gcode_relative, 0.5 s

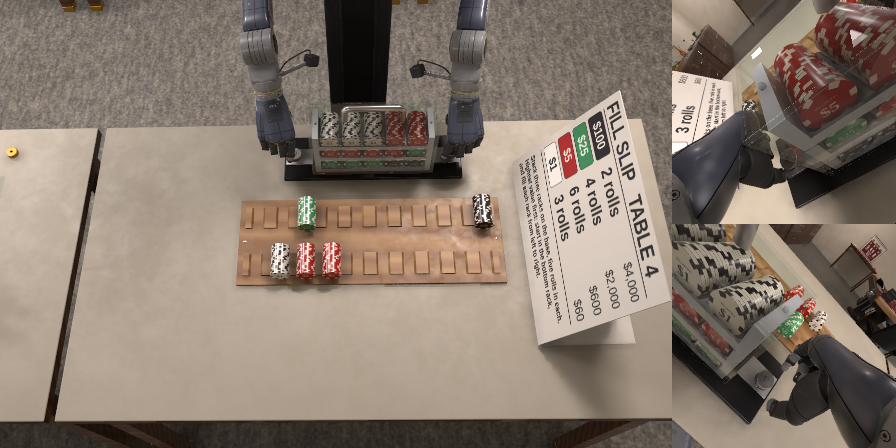R 275 -160 58, 0 0 -100, 97 24 0, 28, tips 15 17 125, 15 76 125, 6 44 75, -10 40 66, -21 39 60. L 272 207 37, 0 0 -100, -100 0 0, 6, tips -2 -32 124, 33 -62 125, 6 -44 69, -10 -42 62, -22 -40 56. Base. Camera 1061 -5 1303, -43 -3 -90, -1 100 -3

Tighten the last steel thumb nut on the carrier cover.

T1 G91 G1 X0.0 Y0.0 Z0.0 A0.0 B0.0 C0.0 S27.7
T2 G91 G1 X0.0 Y0.0 Z-0.4 A0.0 B0.0 C0.0 S17.0
T2 M100 (thumb) 20.2 4.3 -0.7
T2 M100 (index) -17.9 -4.4 -0.6
